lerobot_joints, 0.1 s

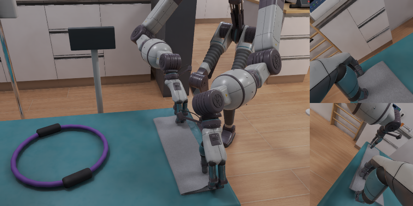R joints 67 27 -60 100 33 -57 12, 668 56 27, 1 0 -100, 69 73 1, 51, tips 21 22 153, 30 93 155, 6 93 155. L joints 74 15 -23 58 -8 -72 63, 946 341 28, 1 2 -100, -67 -74 -2, 50, tips 21 -21 153, 29 -91 155, 6 -90 155. Torso joints 304. Camera 1599 565 688, -72 -50 -49, -58 82 1
{"right_j1.pos": 66.8, "right_j2.pos": 27.1, "right_j3.pos": -59.7, "right_j4.pos": 100.2, "right_j5.pos": 32.9, "right_j6.pos": -57.2, "right_j7.pos": 12.5, "right_grip.pos": 43, "right_thumb_x.pos": 21.5, "right_thumb_y.pos": 21.7, "right_thumb_z.pos": 153.3, "right_index_x.pos": 30.0, "right_index_y.pos": 93.4, "right_index_z.pos": 154.7, "right_middle_x.pos": 5.9, "right_middle_y.pos": 92.6, "right_middle_z.pos": 154.6, "left_j1.pos": 73.9, "left_j2.pos": 15.5, "left_j3.pos": -22.7, "left_j4.pos": 58.0, "left_j5.pos": -8.0, "left_j6.pos": -72.2, "left_j7.pos": 62.7, "left_grip.pos": 42, "left_thumb_x.pos": 21.2, "left_thumb_y.pos": -20.6, "left_thumb_z.pos": 153.1, "left_index_x.pos": 29.5, "left_index_y.pos": -90.6, "left_index_z.pos": 154.7, "left_middle_x.pos": 5.9, "left_middle_y.pos": -90.3, "left_middle_z.pos": 154.6, "t1.pos": 303.7}

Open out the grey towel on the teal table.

{"right_j1.pos": 67.2, "right_j2.pos": 26.6, "right_j3.pos": -59.7, "right_j4.pos": 99.5, "right_j5.pos": 33.5, "right_j6.pos": -57.4, "right_j7.pos": 12.2, "right_grip.pos": 36, "right_thumb_x.pos": 21.5, "right_thumb_y.pos": 25.7, "right_thumb_z.pos": 153.3, "right_index_x.pos": 30.0, "right_index_y.pos": 87.9, "right_index_z.pos": 154.6, "right_middle_x.pos": 5.9, "right_middle_y.pos": 87.7, "right_middle_z.pos": 154.6, "left_j1.pos": 73.5, "left_j2.pos": 15.4, "left_j3.pos": -22.7, "left_j4.pos": 58.4, "left_j5.pos": -8.2, "left_j6.pos": -72.4, "left_j7.pos": 62.9, "left_grip.pos": 35, "left_thumb_x.pos": 21.2, "left_thumb_y.pos": -24.7, "left_thumb_z.pos": 153.1, "left_index_x.pos": 29.5, "left_index_y.pos": -85.6, "left_index_z.pos": 154.7, "left_middle_x.pos": 5.9, "left_middle_y.pos": -85.3, "left_middle_z.pos": 154.6, "t1.pos": 303.6}
